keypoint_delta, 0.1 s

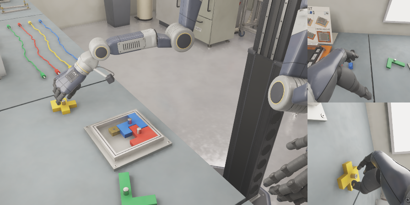R -326 600 908, -42 86 29, -57 0 -82, 19, tips 15 23 124, 15 71 126, 7 43 74, -10 40 66, -21 39 59. L 245 398 389, -45 81 39, 60 -5 80, 96, tips 15 12 123, 21 -106 124, 4 -106 125, -13 -107 122, -28 -104 102. Base. Camera 644, 1 56 83, 100 -1 0

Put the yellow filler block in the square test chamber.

R496509503496499497501499505t500504500i500496499m500500500r500500500l500500500 L500500500t500500500i500500500m500500500 B500500500
